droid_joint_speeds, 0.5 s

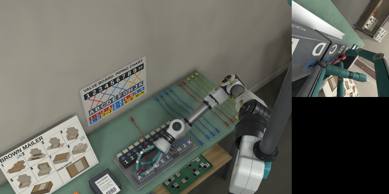R joints 32 62 -75 108 -54 8 101, 480 -45 55, 43 77 -47, 23 41 88, 49, tips 0 54 154, 17 10 199, -17 10 199. Torso joints 402. Base. Camera 153 752 1565, 23 -63 -74, -95 -32 -2

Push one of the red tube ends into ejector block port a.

[-0.01, 0.00, 0.00, -0.01, 0.00, 0.00, -0.01, 0.73, 0.000, -0.005, 0.002, 0.000, 0.000, 0.000, 0.000, 0.000, 0.000, 0.000, 0.000, 0.000, 0.000]
